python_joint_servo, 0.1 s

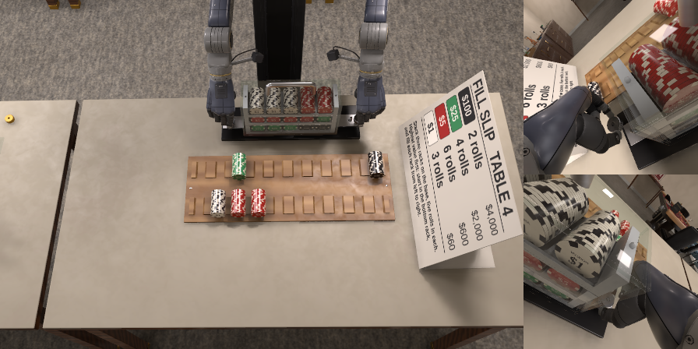R joints 21 -45 -20 122 -10 -41 -6, 276 -143 36, 0 0 -100, 100 1 0, 18, tips 16 24 125, 15 69 125, 7 45 70, -10 41 63, -21 41 56. L joints -24 -42 18 126 4 -49 12, 290 225 60, 0 0 -100, -100 0 0, 13, tips 15 -27 124, 15 -66 125, 6 -45 63, -11 -43 56, -22 -41 51. Torso joints 701. Base. Camera 1061 -5 1303, -43 -3 -90, -1 100 -3
right.servo_j([0.360, -0.794, -0.343, 2.122, -0.182, -0.719, -0.105])
right.gripper.move(0.018)
right.move_thumb(0.016, 0.024, 0.125)
right.move_index(0.015, 0.069, 0.125)
right.move_middle(0.007, 0.045, 0.070)
right.move_ring(-0.010, 0.041, 0.063)
right.move_little(-0.021, 0.041, 0.056)
left.servo_j([-0.412, -0.737, 0.312, 2.198, 0.078, -0.852, 0.214])
left.gripper.move(0.013)
left.move_thumb(0.015, -0.027, 0.124)
left.move_index(0.015, -0.066, 0.125)
left.move_middle(0.006, -0.045, 0.063)
left.move_ring(-0.011, -0.043, 0.056)
left.move_little(-0.022, -0.041, 0.051)
torso.move(0.701)
base.move(0.000, 0.000, 0.000)

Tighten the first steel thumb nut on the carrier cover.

right.servo_j([0.363, -0.794, -0.345, 2.122, -0.184, -0.718, -0.103])
right.gripper.move(0.020)
right.move_thumb(0.008, 0.023, 0.125)
right.move_index(0.023, 0.070, 0.125)
right.move_middle(0.007, 0.045, 0.069)
right.move_ring(-0.010, 0.041, 0.062)
left.gripper.move(0.000)
left.move_thumb(0.017, -0.040, 0.120)
left.move_index(0.017, -0.053, 0.122)
left.move_little(-0.021, -0.041, 0.051)
